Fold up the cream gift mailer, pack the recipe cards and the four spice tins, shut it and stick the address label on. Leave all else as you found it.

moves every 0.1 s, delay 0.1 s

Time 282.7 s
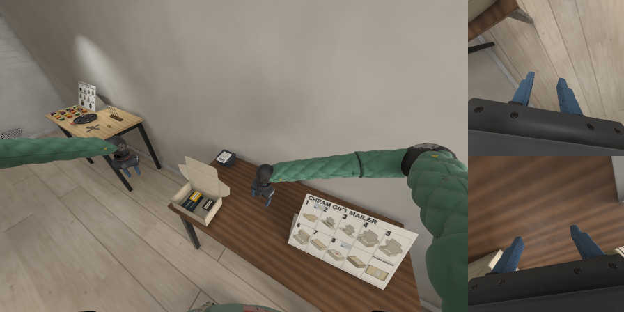C542 R536689375503600503573500431080e650583332 L358673406503600502406504467039e320555299 E500541

R549495525500506500500e519492484
R549494524500506500500e517493484
R548494520500506500500e516493485
R551496518500507500500e516494484
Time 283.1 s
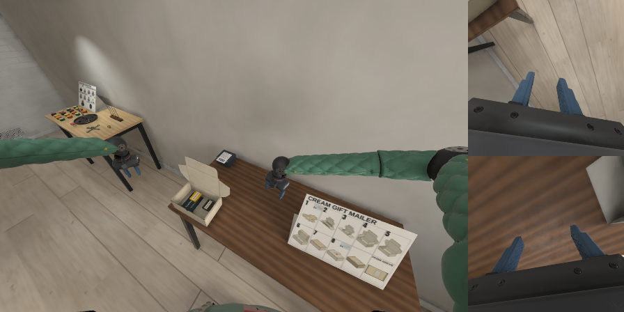C542 R556687386503600502566500425080e659579323 L358674407503600502406504467039e320555299 E500541

R552496516501508500500
R552496515501509499500
R553499514500509499500
R552499515500508500500
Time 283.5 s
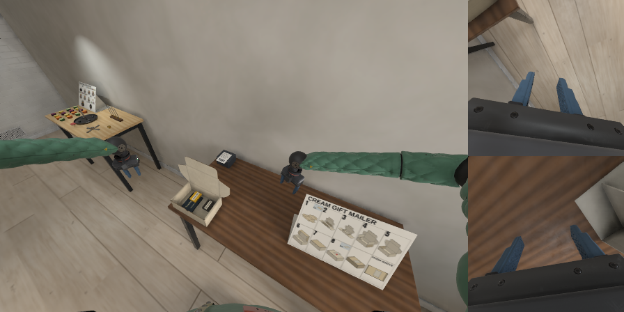C542 R579686394503600502556500417080e667577313 L357674407503600502406504467039e319555299 E500541

R553500514500509500500e509498489
R552502507500508500500e509498488
R553505500500508500500e510500485
R552508490501507500500e512501481
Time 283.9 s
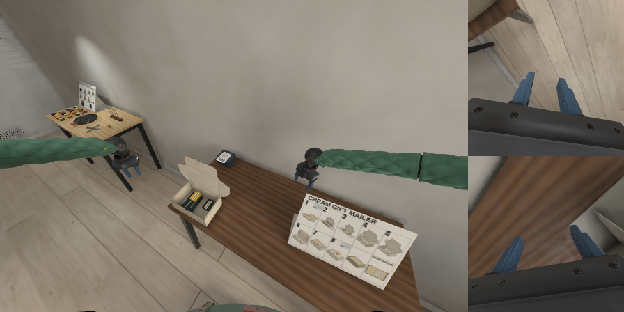C542 R601686399503600501546500411080e673574305 L357673407503600502406504467039e319555299 E500541

R548513480501506500500e513502478
R544513475500504500500
R543513473500504500500
R543515472500505500500
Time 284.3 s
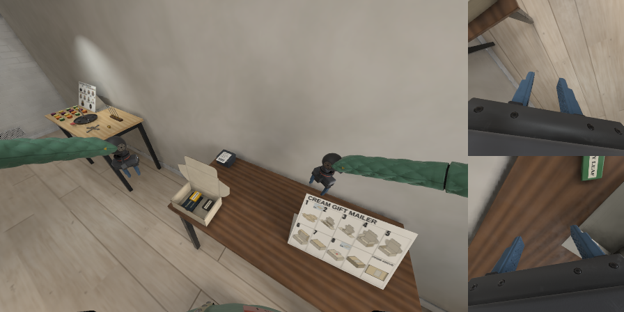C542 R621691392503600501538500408080e681574292 L357673407503600502406504467039e319555299 E500541

R544515473500505500500
R545517472500504499500
R541516474500504499500
R534514478500503500500e504500490
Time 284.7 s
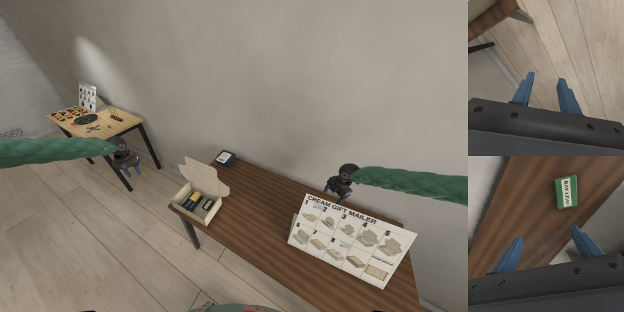C542 R640699380504600501532500405080e685574280 L357673407503600502406504467039e319555299 E500541

R523508486500502500500
R511502494
hold
hold
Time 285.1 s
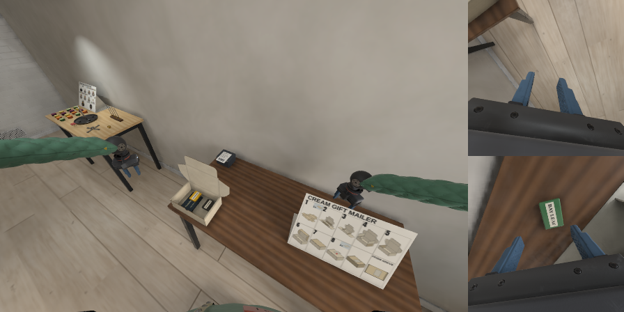C542 R648702376504600501529500404080e686573277 L357672407503600502406504467039e319555300 E500541

hold
hold
hold
R499498499
hold
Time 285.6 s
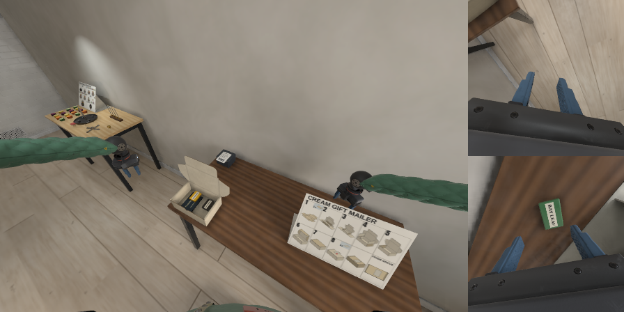C542 R648702376504600501529500404080e687573277 L357672407503600502406504467039e319555299 E500541

hold
R499499499
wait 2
R502508496500500500503
R504518494500500500497
R506527494
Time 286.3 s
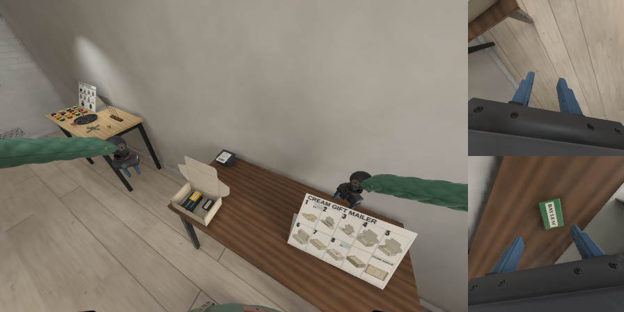C542 R649705375504600501529499404080e686574278 L357672407503600502406504467039e319555299 E500541

R507533494
R505536494
R502535495
R501527497
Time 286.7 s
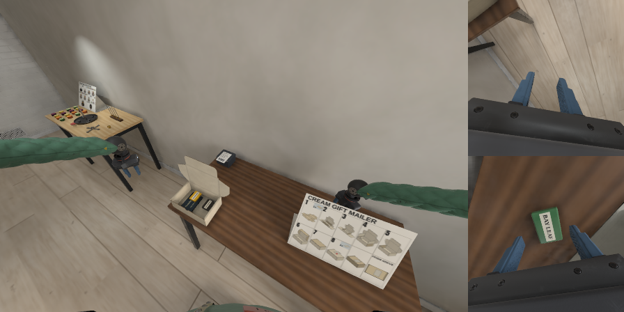C542 R651720373504600500530499404077e683581283 L357672407503600502406504467039e319555299 E500541

R500517498
R500507498501500500503e494505512
R500501499e495502510
hold
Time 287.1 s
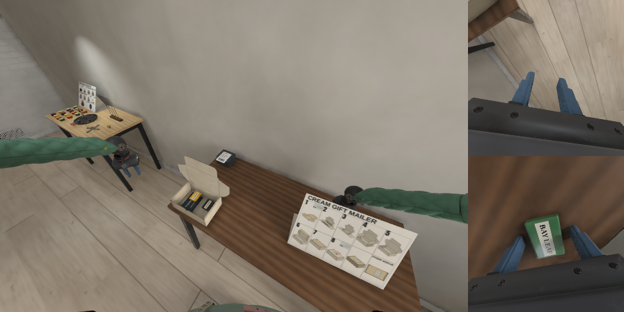C542 R651727372504600501530500404077e682583285 L357672407503600502406504467039e319555299 E500541

R499499499500500500496
hold
hold
R500498499
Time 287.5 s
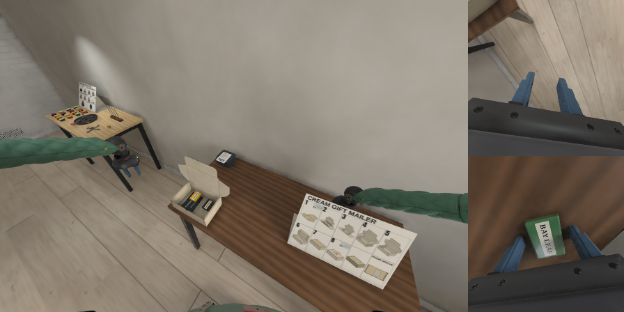C542 R651727373504600501529500404076e682583285 L357673407503600502406504467039e319555299 E500541

hold
hold
R500498499500500500494
hold
R500499499500500500494
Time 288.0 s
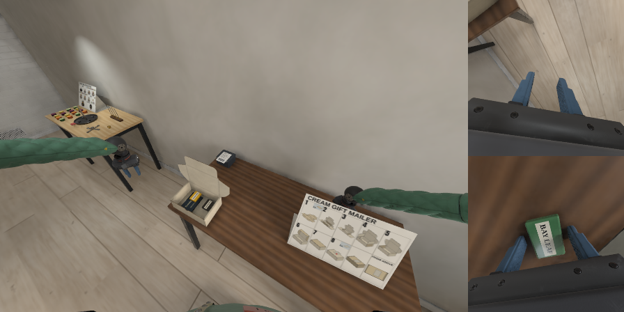C542 R651727373503600501529500404070e682583285 L357673407503600502406504467039e319555299 E500541

hold
R499498499500500500494
R499498499
R500498499500500500494
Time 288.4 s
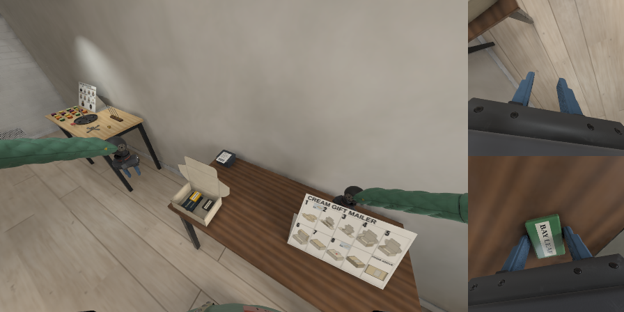C542 R651727373503600501529500404059e682583285 L357673407503600502406504467039e319555299 E500541

hold
R500499499500500500494
hold
R499499499500500500494
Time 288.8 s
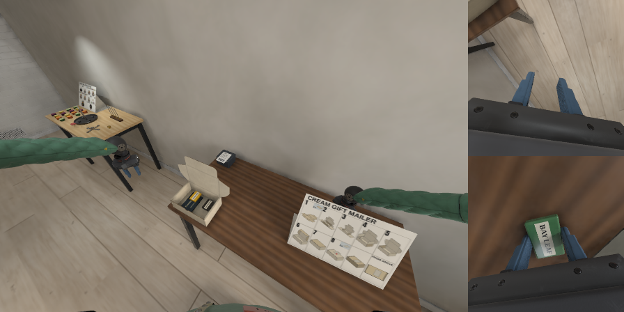C542 R651727373503600501529500404049e682583285 L357673407503600502406504467039e319555300 E500541

hold
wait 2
R501484499
R500469500
R494457505
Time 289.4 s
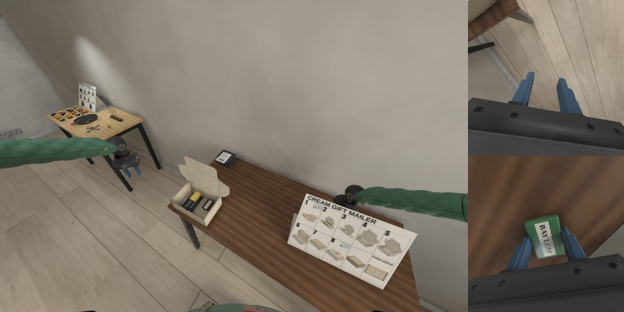C542 R651721373503600501529500404049e684580282 L357673407503600502406504467039e319555299 E500541

R485453509
R477453516
R470460521500499500500
R462467526500497500500e490496527
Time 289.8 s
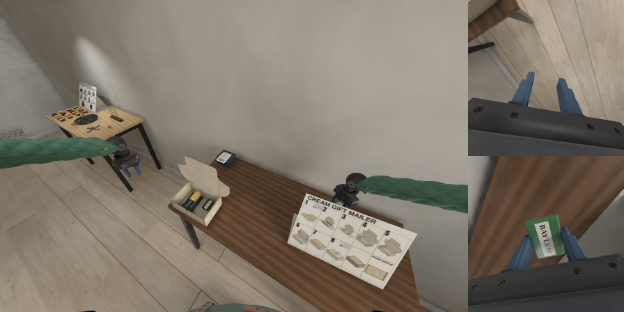C541 R642702380503600501530500405049e685575282 L357673407503600502406504467039e319555300 E500541

R458475528500496500500e486499534
R455480528500495500500e483502538
R455483526500495500500
R455484525500495500500
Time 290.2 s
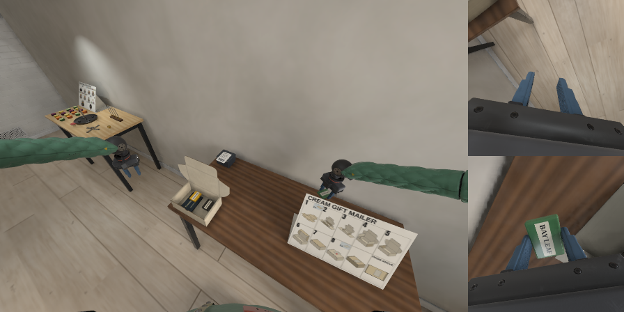C542 R623693391503600501537500407049e680574293 L357673407503600502406504467039e319555299 E500541

R456485522500495500500
R452486519500494500500
R449489513500493500500e476504537
R447493502501492500500e478504532
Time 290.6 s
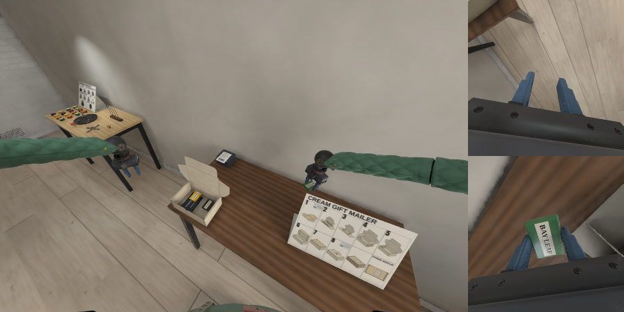C542 R603688400504600501545500410049e672575306 L357673407503600502406504467039e319555299 E500541

R447497492501491500500e480505527
R448499485500491500500e481507525
R448497483500492501500e480507525
R448498482500492501500
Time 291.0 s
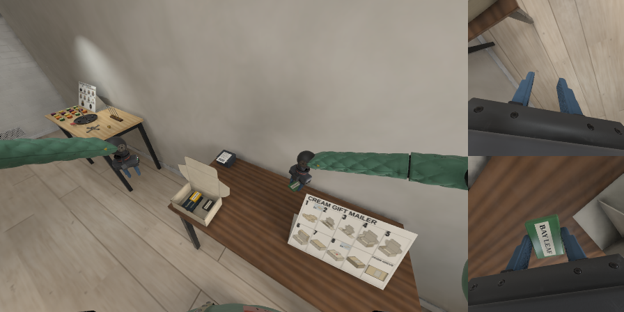C542 R580688394503600502556500417049e666577315 L357673406503600502406504467039e319555299 E500541

R448498482500491500500
R448500480500491500500
R448500479500492500500
R450501477500493501500e472509527
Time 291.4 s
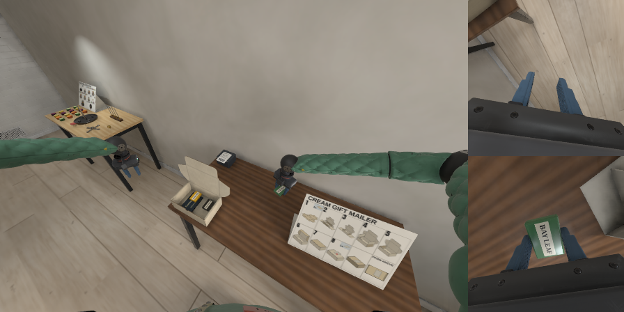C542 R557688386503600503566500425049e658580324 L357673407503600502406504467039e319555299 E500541

R455501476500494501500
R473500484
hold
R501499498
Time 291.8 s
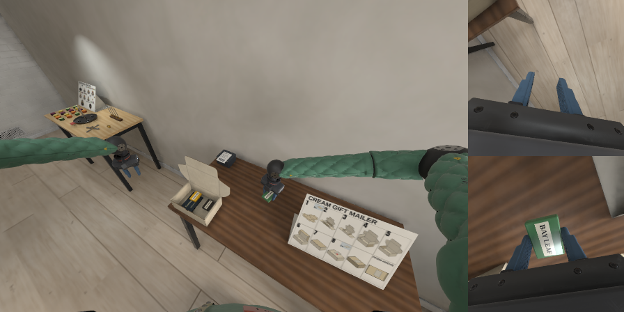C542 R544688379503600503570500428049e653582329 L358673406504600502406504467039e320555298 E500541

hold
hold
hold
R501499500
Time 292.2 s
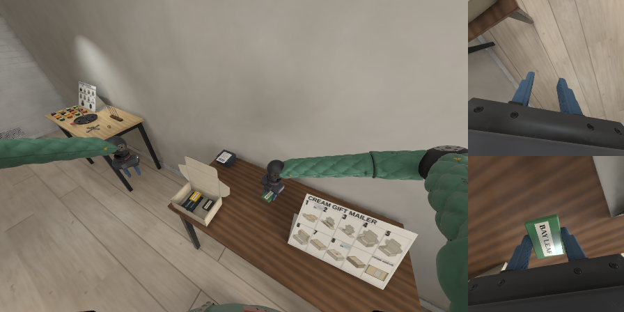C542 R544689380502600503570500428049e652582329 L358673407503600502406504467039e319555299 E500541

hold
hold
hold
R482501489500497500500
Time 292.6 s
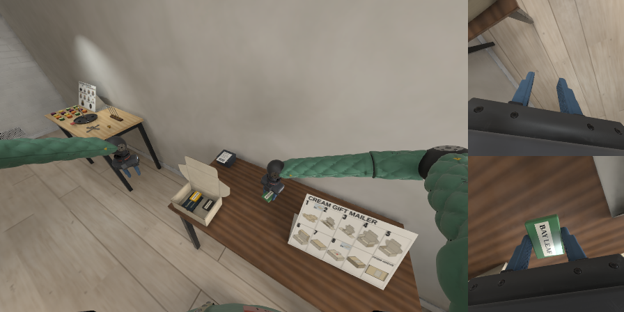C542 R544689380502600503570500428049e653582329 L358673406503600502406504467039e320555299 E500541

R463502478500495500500
R453502472500494499500
R451502471500494500500e465513525
R451503471500494500500e463513525
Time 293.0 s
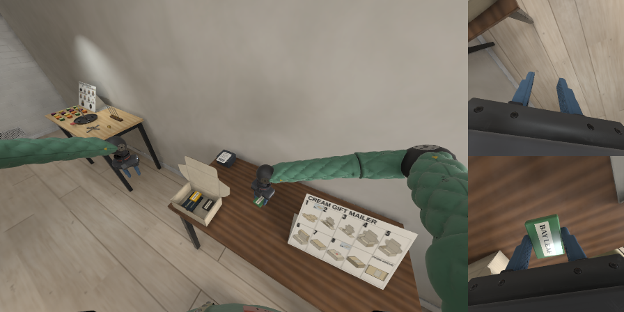C542 R526690369503600503575500434049e642586338 L357673407503600502406504467039e320555299 E500541

R453503472500495500500e462515523
R453503471500495501500e460516522
R454503472500494501500
R451503478500494500500
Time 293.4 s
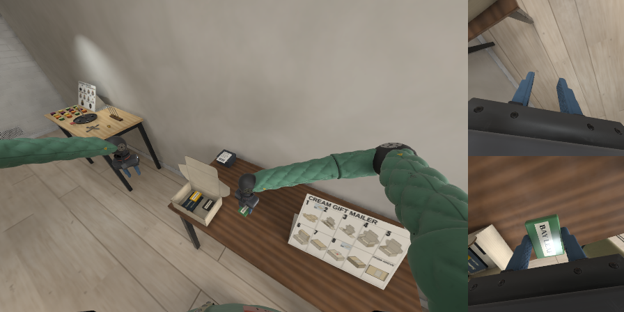C542 R506691357502600503581500441049e627592346 L358672406503600502406504467039e320554298 E500541

R449503488500495500500
R449503502500496500500
R450503513500497501500
R452501519500498501500
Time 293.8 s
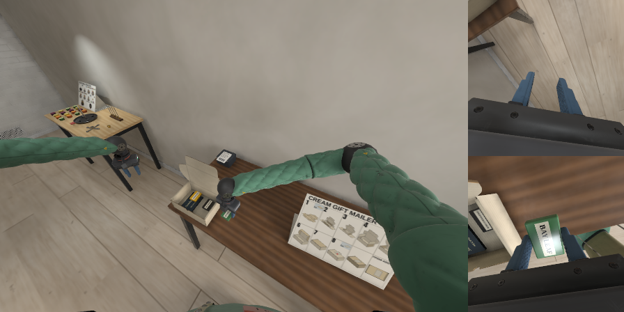C542 R484694357503600503584499446049e607597355 L358673407503600502406504467039e320554299 E500541

R451501521500498501500
R451501522501498500500
R450501523501498500500e444504511
R451501523501498501500
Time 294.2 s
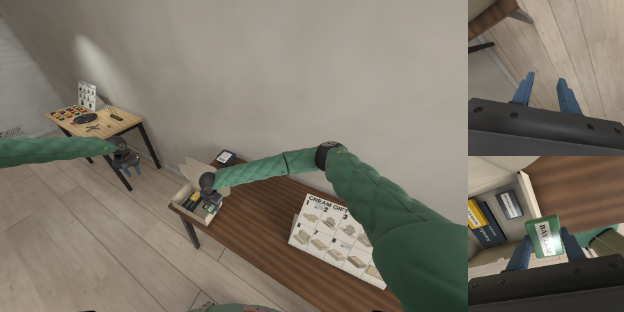C542 R462695367503600503586499448049e585600360 L359673406503600502406504467039e321554298 E500541

R450501524500497501500
R451501523
R452502522501498500500
R452507521501497501500
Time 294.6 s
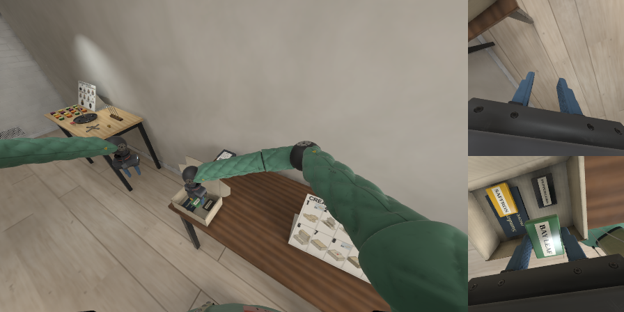C542 R441697377503600503587499451049e563602361 L359673406503600502406504467039e321554298 E500541

R456514519501498501500
R468530513
R482542507501499500500
R494538503
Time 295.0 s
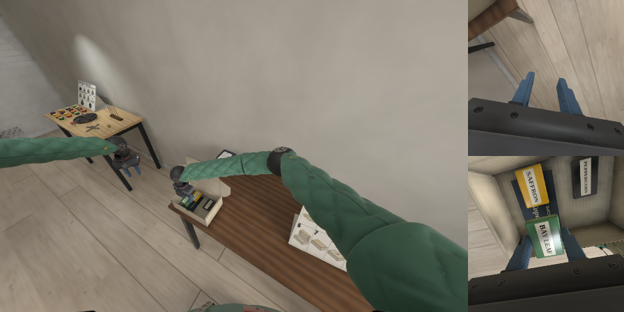C542 R426709384502600503588499453049e546609357 L359673406503600502406504467039e322554298 E500541

R499525502
R501511500
R502503498
R502499499
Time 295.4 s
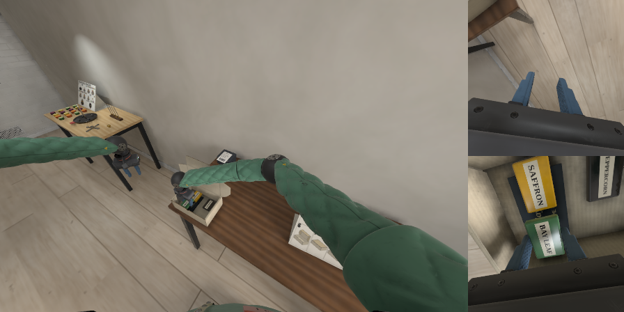C542 R425716384502600503589500454049e543613355 L359673406503600502406504467039e321554298 E500541

hold
R501499499
R501503499
R501508499
R502512500
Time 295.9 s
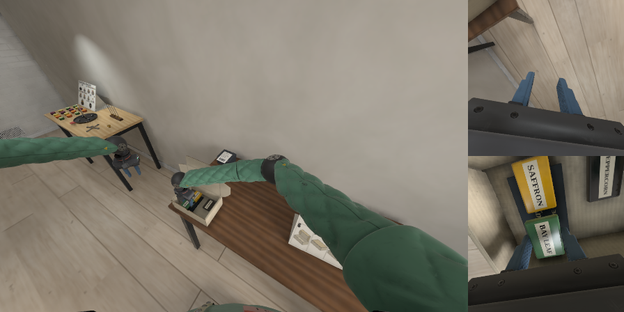C542 R425718384502600503589500454049e542614355 L359673406503600502406504467039e321554298 E500541

R502513500
R501511500
R501507499
R501502499
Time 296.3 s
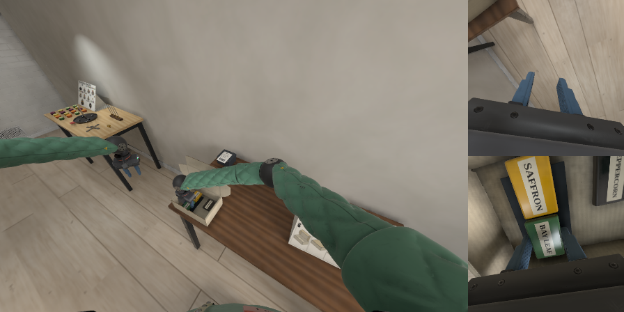C542 R425723385502600503589500453049e541617353 L359673406503600502406504467039e321554298 E500541

hold
hold
R501500499500500500515
hold
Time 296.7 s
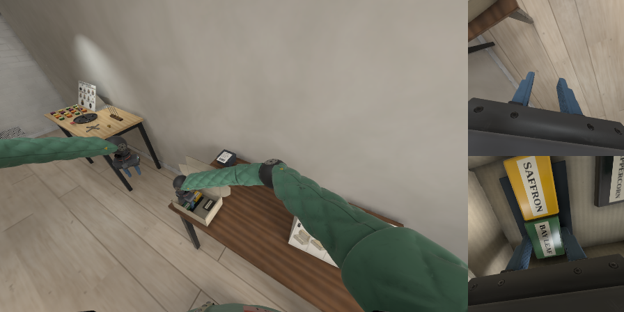C542 R425724385502600503589500454049e541617353 L359673406503600502406504467039e321554299 E500541

hold
hold
hold
hold
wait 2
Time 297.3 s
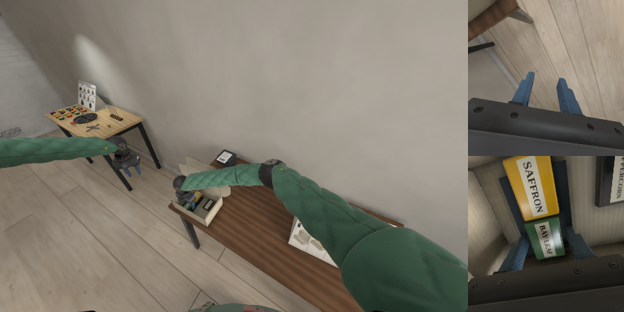C542 R425724385502600503589500454064e541617353 L359673406503600502406504467039e321554298 E500541

R502498498
hold
hold
hold
R502484499
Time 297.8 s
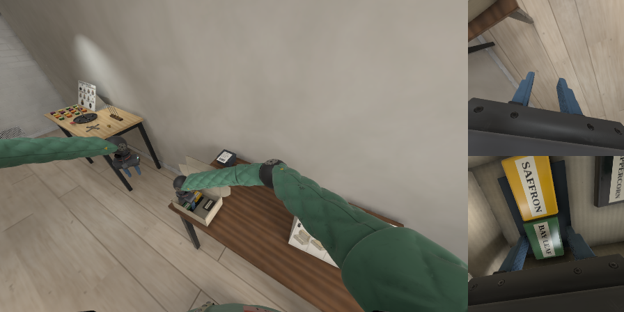C542 R426724385502600503589500453064e541617353 L359673406503600502406504467039e321554298 E500541

R503468498501500500503
R505456498
R508450496500500500504
R517452492
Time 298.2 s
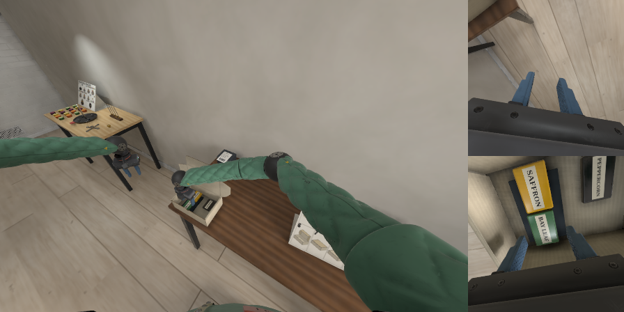C542 R428707384502600504589500454071e548607358 L359673406503600502406504467039e321554298 E500541

R528461487499501500500
R539476482499502500500
R547489478499502500503
R549496476500503500500
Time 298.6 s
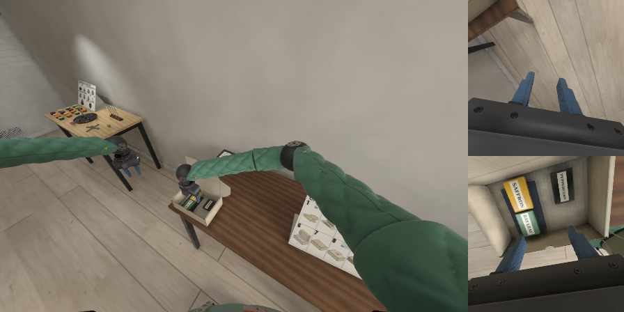C542 R443696377501600504588501452074e566601361 L359673406503600502406504467039e321554298 E500541

R549497475
R549497475499502499500
R550497476499502499503
R549497477499502500500
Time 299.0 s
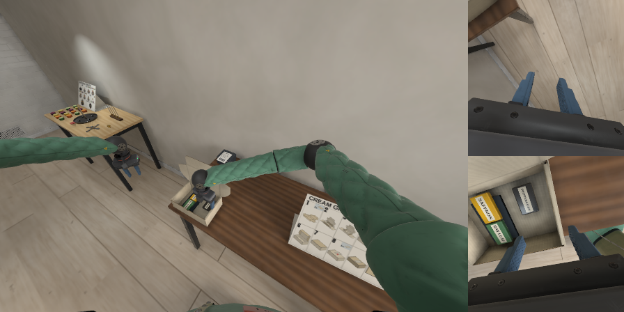C542 R462695367502600504586500449077e586599360 L359673406503600502406504467039e321554298 E500541

R551498476499503500500
R551498476500503499500
R550498476500502499503
R552497480500502500500
